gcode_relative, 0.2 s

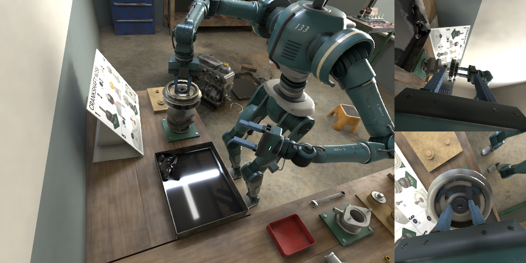R 531 -10 229, -1 0 -100, -96 27 1, 38. L 415 266 222, 73 -68 0, -3 -2 100, 66. Base. Camera 766 667 699, -31 -64 -70, -93 34 11

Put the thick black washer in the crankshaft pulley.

T1 G91 G1 X0.0 Y0.0 Z0.0 A0.0 B0.0 C0.0 S51.5
